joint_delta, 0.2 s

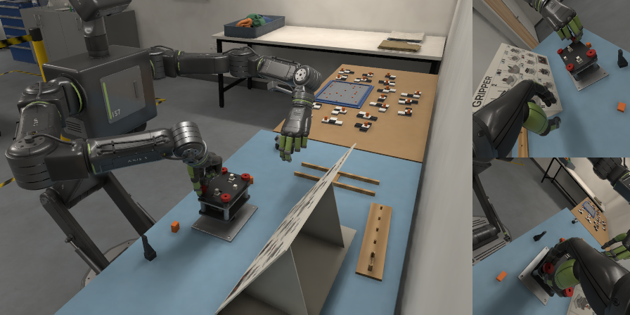R joints 88 43 -88 92 121 -71 -61, 455 -113 135, 0 0 -100, -26 97 1, 21, tips 15 29 125, 24 65 125, 7 65 126, -10 40 66, -21 39 59. L joints 92 25 -89 50 123 -73 -63, 609 121 161, 0 0 -100, -10 99 0, 29, tips 15 -25 124, 23 -69 125, 7 -70 126, -10 -40 66, -22 -39 60. Torso joints 378. Base. Camera 930 -748 673, -43 75 -50, 87 49 -2

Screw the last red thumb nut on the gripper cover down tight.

R497488502484504479468494t500502500i500496500m500499500r500500499l500499499 L501501500501500500501499t500500500i500500500m500499500r500500499l500500500
